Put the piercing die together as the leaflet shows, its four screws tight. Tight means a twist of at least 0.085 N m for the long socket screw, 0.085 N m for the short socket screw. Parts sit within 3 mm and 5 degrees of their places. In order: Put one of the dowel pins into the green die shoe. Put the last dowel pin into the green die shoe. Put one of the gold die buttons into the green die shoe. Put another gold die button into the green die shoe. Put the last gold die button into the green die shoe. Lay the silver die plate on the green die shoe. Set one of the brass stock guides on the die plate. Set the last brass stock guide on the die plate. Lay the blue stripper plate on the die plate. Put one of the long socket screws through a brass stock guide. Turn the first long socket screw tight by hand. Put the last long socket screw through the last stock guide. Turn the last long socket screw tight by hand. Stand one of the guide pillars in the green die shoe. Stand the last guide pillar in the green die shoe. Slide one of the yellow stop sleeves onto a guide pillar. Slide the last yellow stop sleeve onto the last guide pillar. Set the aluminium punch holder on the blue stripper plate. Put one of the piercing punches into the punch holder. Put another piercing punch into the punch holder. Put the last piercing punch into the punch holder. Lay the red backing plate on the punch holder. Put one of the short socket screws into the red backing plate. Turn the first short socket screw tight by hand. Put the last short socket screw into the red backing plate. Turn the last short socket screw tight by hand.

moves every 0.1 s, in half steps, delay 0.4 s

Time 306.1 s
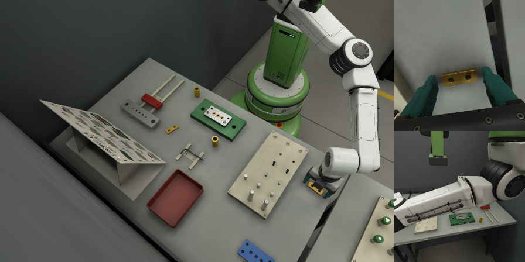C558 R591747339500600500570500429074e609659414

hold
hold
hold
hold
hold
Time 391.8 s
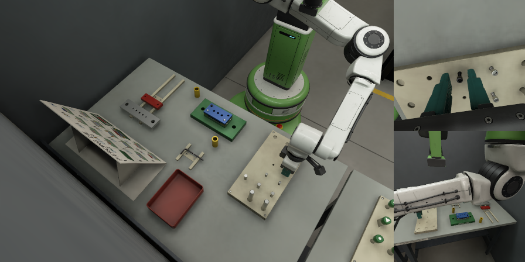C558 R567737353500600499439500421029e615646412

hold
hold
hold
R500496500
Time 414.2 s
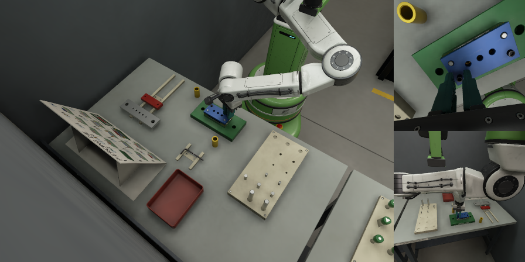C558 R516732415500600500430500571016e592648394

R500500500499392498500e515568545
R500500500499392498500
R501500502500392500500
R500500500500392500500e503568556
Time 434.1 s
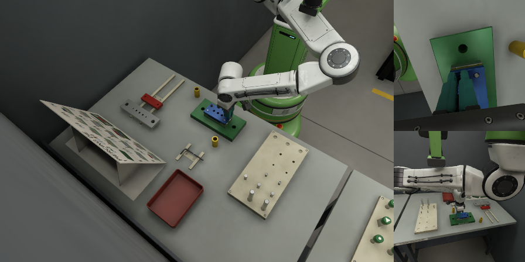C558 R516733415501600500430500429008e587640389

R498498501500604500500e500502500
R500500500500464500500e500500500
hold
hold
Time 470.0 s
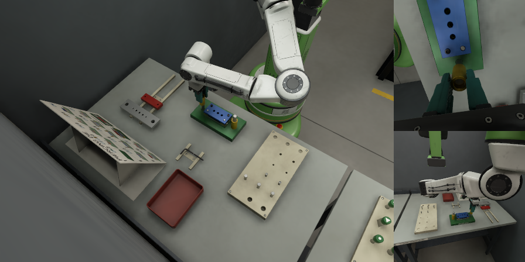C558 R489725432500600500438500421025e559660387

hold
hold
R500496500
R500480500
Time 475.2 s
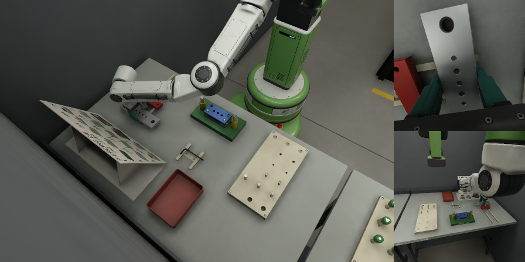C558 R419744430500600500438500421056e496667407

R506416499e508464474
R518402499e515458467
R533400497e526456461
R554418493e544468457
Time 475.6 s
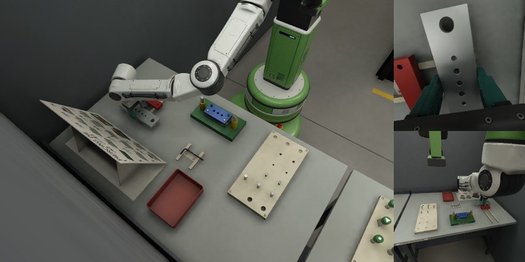C558 R419739430500600500438500421056e496664405

R576444491e565484456
R594472490e580498459
R604488487502500499500e591506462
R608496486e601510465
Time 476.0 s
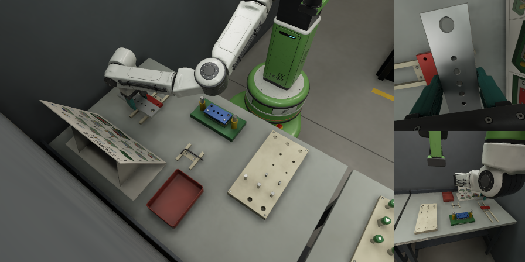C558 R424721429500600499438499421056e500657399

R611498487e602506472
R611498487e603504478
R609498488e606502483
R609498488e610502490
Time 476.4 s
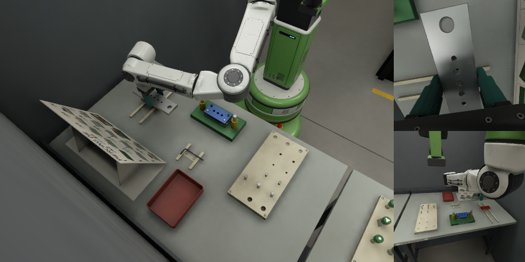C558 R448716426500600500438500421056e521657389

R611498487e612494496
R611498487e618492502
R609498488e620488510
R605500488e616486519
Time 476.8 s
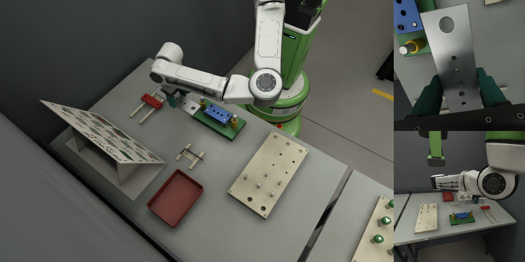C558 R468716424500600500438500421056e538657385

R596504489e610486525
R574510491e586488523
R545516494e552496517
R522514498e525500511
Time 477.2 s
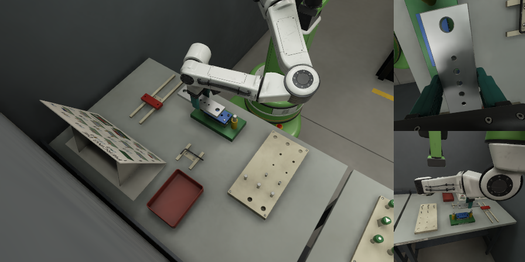C558 R491716421500600500438500421056e564656386

hold
hold
hold
R500498500
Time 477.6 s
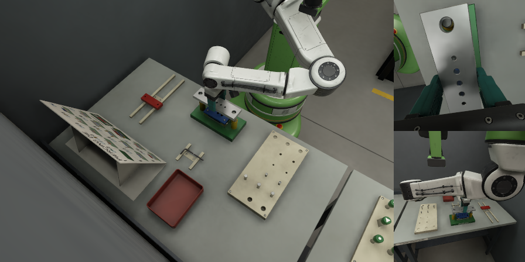C558 R505719419500600500438500422056e583654391

R502500499
R502502499500498500500
R502504499
R500506500
R500508500
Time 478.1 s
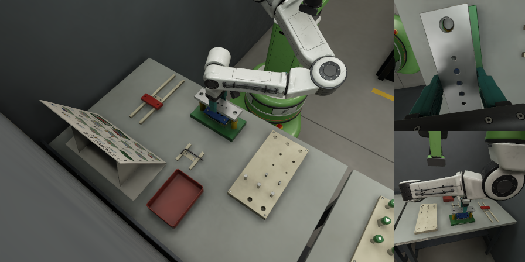C558 R506720419500600500438500421056e583654391

R500508500
R500506500
R500506500
R500506500
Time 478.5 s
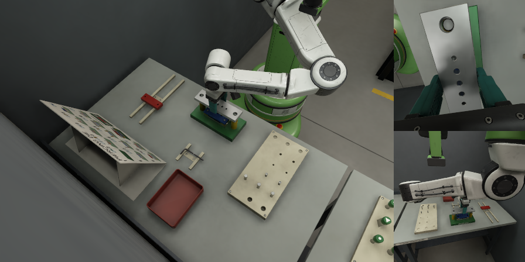C558 R506721419500600500439500421056e583655392

R500506500
R500508500
R500508500
R500506500
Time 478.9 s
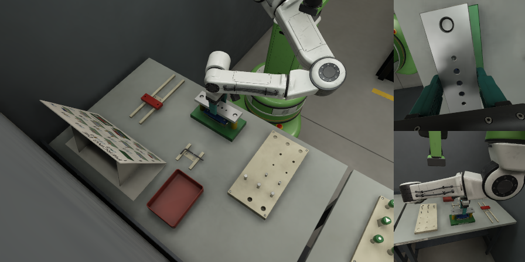C558 R506724419500600500439500421056e583656392

R500506500
R500508500
R500508500
R501506502
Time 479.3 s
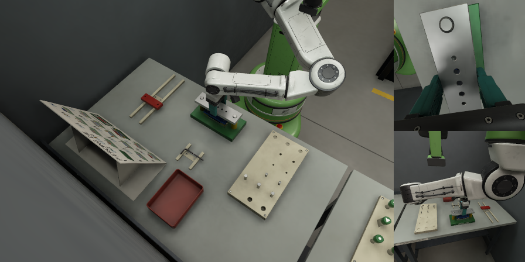C558 R506726419500600500439500421056e583657393

R501506502
hold
hold
R500502500500500500510
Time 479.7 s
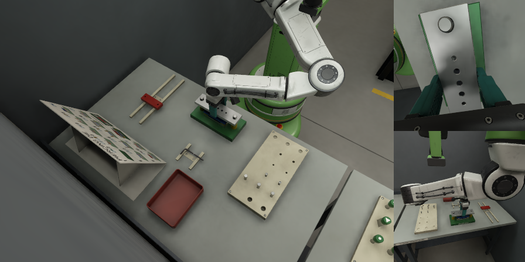C558 R506728419500600500439500421056e583658393

R500502500500500500509
hold
hold
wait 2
R500496500
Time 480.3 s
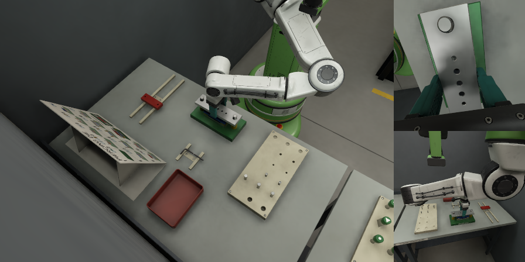C558 R506729419500600500439500421056e584658393

R500482500
R499466498
R504454488
R509450472
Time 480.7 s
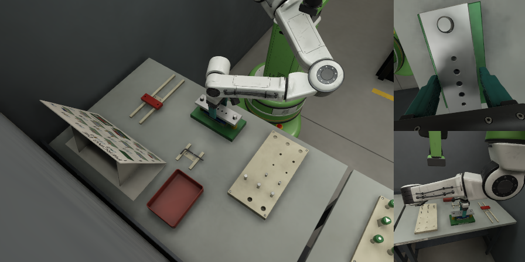C558 R506729419500600500439500421065e584658393

R518460445
R524478423
R529494408
R530502403500500500466
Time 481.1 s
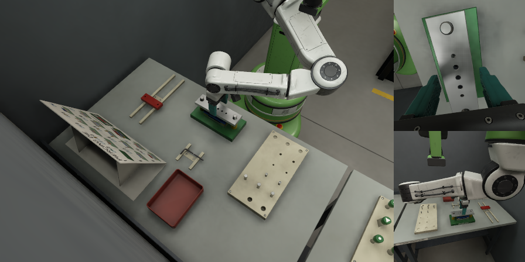C558 R506721417500600500439500421065e584655392

R530504403
R532504402
R530506403
R530506403e508488502
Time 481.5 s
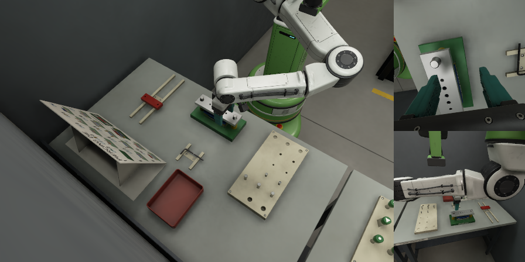C558 R512717400500600500439500421065e592648394

R530504403e504488500
R530504403e498492497
R531510404e492500495
R529516408e486506492
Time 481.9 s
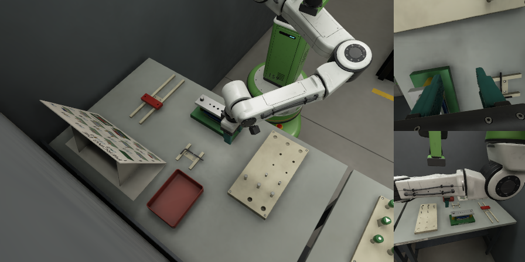C558 R518719379500600501439501421050e597645396

R523530426e484514493
R515544447e484522496
R509544472
R503532489
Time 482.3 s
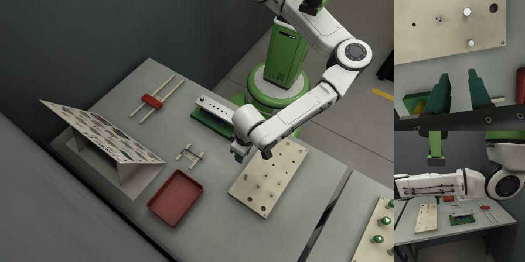C558 R525721358500600501439501421031e596643395

R500516500
hold
hold
R500500500
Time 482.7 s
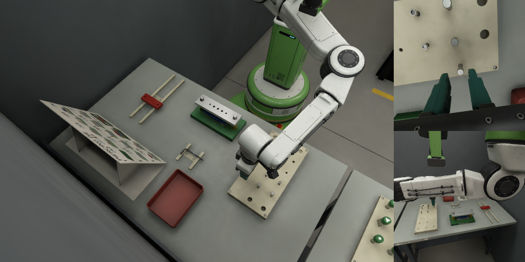C558 R528729348500600501439501421031e593647394

R500502500
R500512500
R497522499
R497526499
R500522500
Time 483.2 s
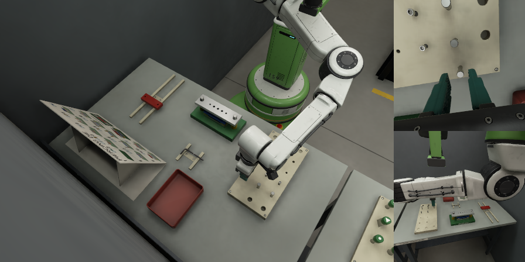C558 R528730348500600500439500421031e592649394

R500512500498500501500
hold
hold
R501500502500500500469
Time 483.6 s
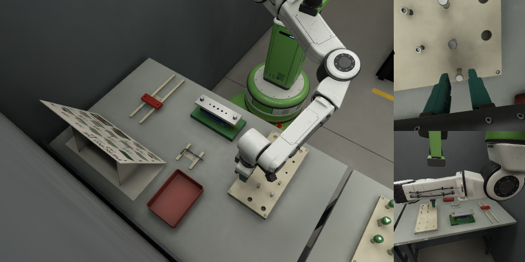C558 R528734348500600500439500421031e591651394

hold
R500498500
hold
hold
hold
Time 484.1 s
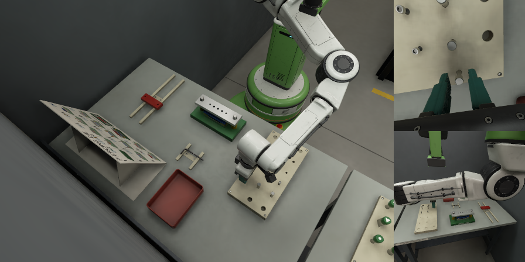C558 R528736348500600500438500421031e591652395

hold
hold
R500496500
R500482500
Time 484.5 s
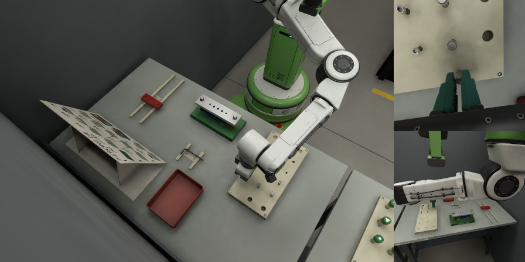C558 R528736348500600500438500421012e591652395

R501460502
R499432505e514460496
R495414515e516448495
R488408531e517446497
R483416550e517458501
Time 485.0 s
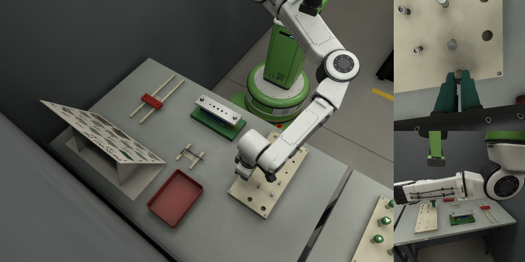C558 R528734348500600500438500421012e592651395

R476444573e516486507
R470472590
R465490600
R464496603
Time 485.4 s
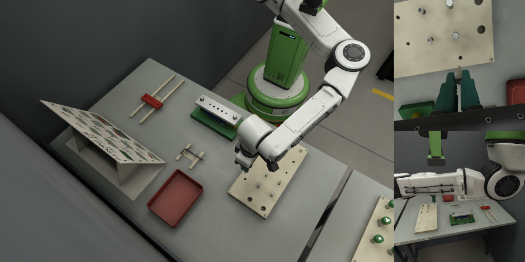C558 R526715353500600499438499421012e596640395

R462500604
R463502606e480510491
R462502607e473510486
R463500606
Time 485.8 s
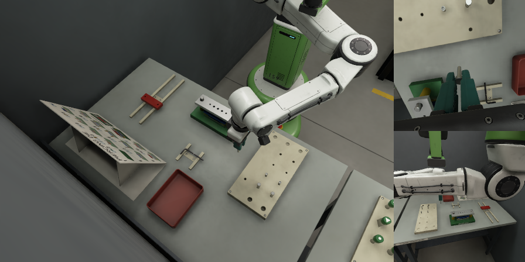C558 R519709372500600499439499421012e598641396

R463498606
R464500603
R464504596
R470508583
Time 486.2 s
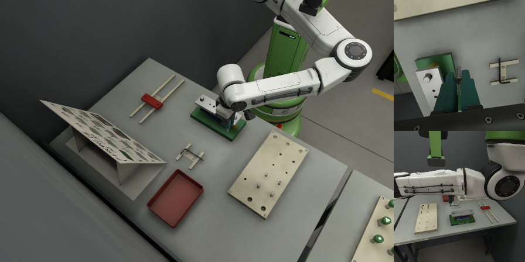C558 R512710392500600499439499421012e594642394

R481514558
R489518532
R495512515
hold
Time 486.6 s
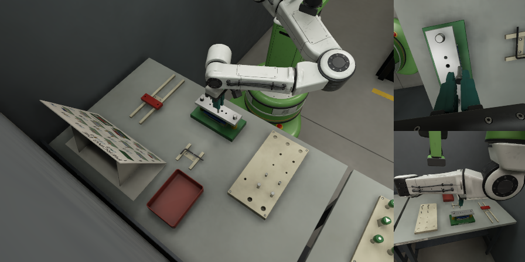C558 R504710413500600499439499421012e583648390

hold
hold
R500500500
R502502499
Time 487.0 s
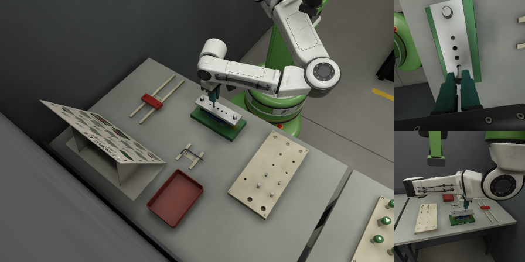C558 R502713422500600500439500421012e577652388

R502506499
R500506500
R500506500
R500506500
R500508500
R500508500
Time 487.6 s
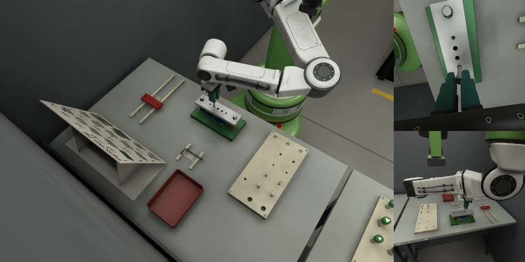C558 R502714422500600500438500421012e577653389

R500508500
R500508500
R500510500
R500510500
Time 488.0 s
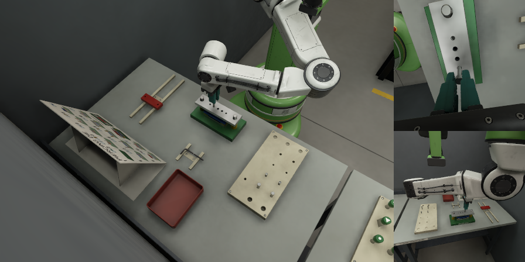C558 R502716422500600500438500421012e577654389

R500510500
R500510500
R500510500
R500510500
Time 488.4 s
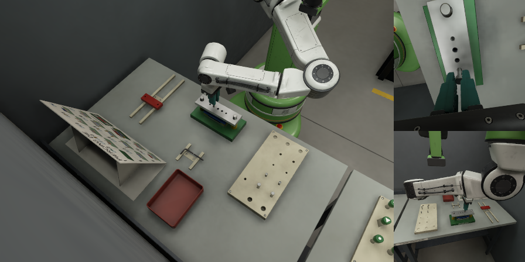C558 R502718422500600500438500421012e578655389

R500510500
R500510500
R500510500
R500510500
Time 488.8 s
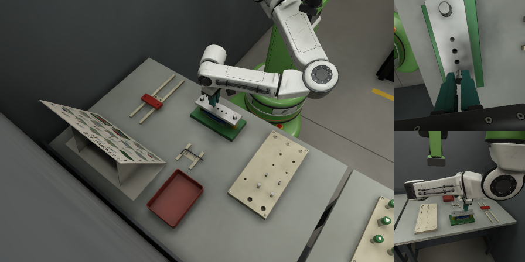C558 R502720422500600500438500421012e578656390

R500510500
R500510500
R500510500
R500510500
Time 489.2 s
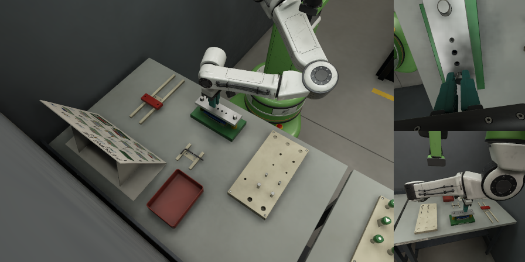C558 R502723422500600500438500421012e578657391

R500508500
hold
hold
R500500500
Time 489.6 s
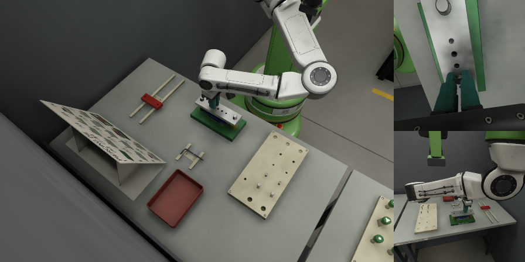C558 R502725422500600500438500421012e578658391

hold
hold
hold
R500500500500500500510
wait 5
R500492500
R501478497
